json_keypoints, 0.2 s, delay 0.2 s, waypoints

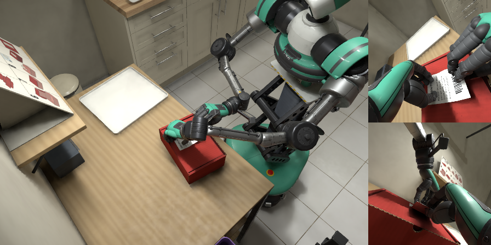R 553 86 929, 83 12 -55, 55 1 84, 0, tips 14 43 123, 19 52 125, 4 54 124, -12 50 120, -27 51 109. L 634 91 915, 2 -3 -100, -36 93 -3, 23, tips 15 -28 124, 21 -66 125, 4 -66 125, -12 -67 122, -27 -68 109. Base. Camera 824 631 1785, -22 -56 -80, -92 39 -3
{"right": {"points": [453.4, 71.6, 994.6, 547.4, 85.8, 920.7, 558.4, 86.1, 937.4], "thumb": [14.0, 43.0, 123.4], "index": [18.5, 52.3, 124.8], "middle": [3.9, 53.6, 124.5], "ring": [-11.8, 49.8, 120.0], "little": [-27.5, 50.6, 109.4]}, "left": {"points": [631.4, 94.1, 1034.5, 626.0, 110.7, 913.9, 641.2, 70.8, 915.3], "thumb": [15.3, -28.4, 123.7], "index": [21.3, -66.1, 125.3], "middle": [4.2, -66.2, 125.0], "ring": [-12.4, -66.6, 121.7], "little": [-27.3, -68.5, 109.2]}, "base": [0.0, 0.0, 0.000]}

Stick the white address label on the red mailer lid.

{"right": {"points": [454.7, 71.5, 996.4, 548.6, 85.7, 922.4, 559.6, 85.9, 939.0], "thumb": [15.0, 49.0, 121.3], "index": [19.5, 47.3, 122.8], "middle": [3.9, 51.6, 123.5], "ring": [-11.7, 49.6, 119.9], "little": [-27.6, 51.0, 109.4]}, "left": {"points": [631.9, 94.5, 1026.1, 625.8, 111.5, 905.4, 641.7, 70.0, 907.0], "thumb": [14.3, -26.4, 124.7], "index": [21.3, -65.3, 125.5], "middle": [3.5, -66.4, 125.5], "ring": [-12.5, -66.6, 121.7], "little": [-27.2, -68.3, 109.1]}, "base": [0.3, 0.1, -0.001]}
